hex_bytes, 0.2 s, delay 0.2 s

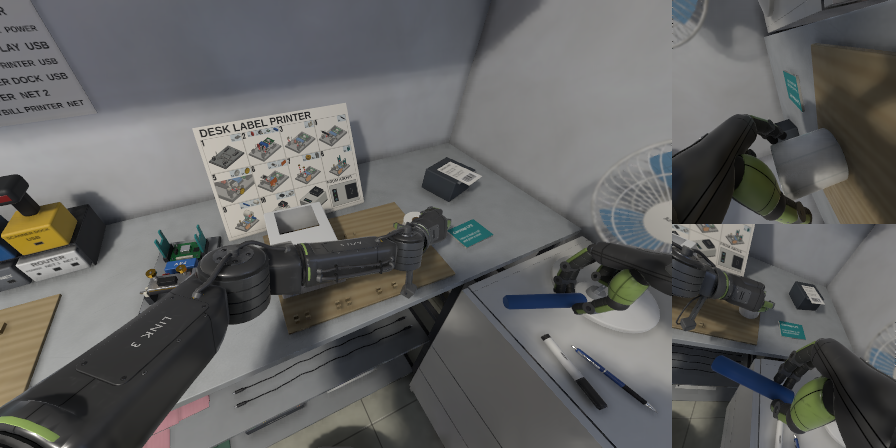R 359 369 226, -17 98 0, 0 0 100, 16, tips 13 32 124, 23 63 125, 6 63 125, -10 43 56, -22 42 51. L 207 488 513, -11 47 88, -99 0 -13, 90, tips 15 5 125, 23 -99 126, 6 -101 125, -10 -41 66, -21 -39 60. Base. Head 0 43. Camera 1381, 0 69 73, 100 0 0

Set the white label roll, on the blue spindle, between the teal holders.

800800800800800800FDB8008008008008008008008008008008008008008008008237FF811800800800119800800800800800800800800800800800800800800800800800800800800
